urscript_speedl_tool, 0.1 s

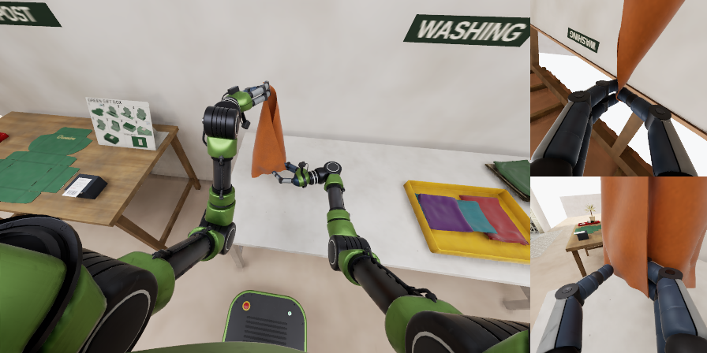R 53 635 527, -89 13 44, 44 0 90, 14, tips 0 -16 145, 12 15 146, -12 15 147. L -3 291 589, 68 0 73, -71 26 66, 0, tips 0 6 146, 12 -5 148, -12 -5 148. Base. Head 8 52. Camera 861, 0 79 61, 100 0 0

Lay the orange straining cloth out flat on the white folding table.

speedl(in_tool([-0.014, 0.006, -0.020, 0.05, -0.10, -0.06]), a=5) # right
rq_move(226) # right
set_thumb([0.000, 0.000, 0.000]) # right
set_index([0.000, 0.000, 0.000]) # right
set_middle([0.000, 0.000, 0.000]) # right
speedl(in_tool([0.000, 0.000, 0.000, 0.00, 0.00, 0.00]), a=5) # left
rq_move(255) # left
set_thumb([0.000, 0.000, 0.000]) # left
set_index([0.000, 0.000, 0.000]) # left
set_middle([0.000, 0.000, 0.000]) # left
set_base([0.000, 0.000, 0.00])
set_head([0.00, 0.00])
